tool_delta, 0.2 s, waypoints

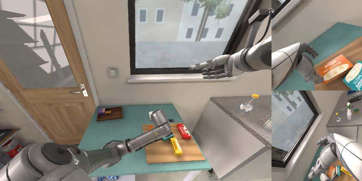R 280 127 388, -53 44 73, 85 34 41, 104, tips 9 -10 133, 25 112 135, 7 113 135, -11 113 131. L 141 599 479, 0 100 4, 6 4 -100, 77, tips 11 -5 134, 26 -98 136, 7 -98 136, -11 -44 71. Base. Camera 691, 0 52 85, 100 0 0

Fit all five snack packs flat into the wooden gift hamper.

R500500499500500500500 L528514507496500501501t500500500r500500500 B500500500
